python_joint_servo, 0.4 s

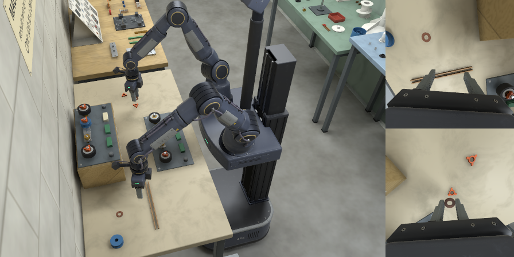R joints -16 31 -29 102 -7 47 25, 459 -275 72, 1 0 -100, -50 -87 0, 27. L joints -4 36 -17 87 -10 54 -23, 522 294 81, 3 -2 -100, -31 -95 1, 70. Torso joints 530. Camera 551 1184 1304, -18 -68 -71, -97 26 0
right.servo_j([-0.274, 0.543, -0.508, 1.782, -0.128, 0.812, 0.443])
right.gripper.move(0.027)
left.servo_j([-0.070, 0.627, -0.304, 1.520, -0.182, 0.939, -0.393])
left.gripper.move(0.070)
torso.move(0.530)

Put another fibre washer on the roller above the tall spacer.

right.servo_j([-0.536, 0.482, -0.516, 1.943, -0.166, 0.801, 0.707])
right.gripper.move(0.000)
left.servo_j([0.119, 0.797, -0.281, 1.142, -0.118, 1.075, -0.518])
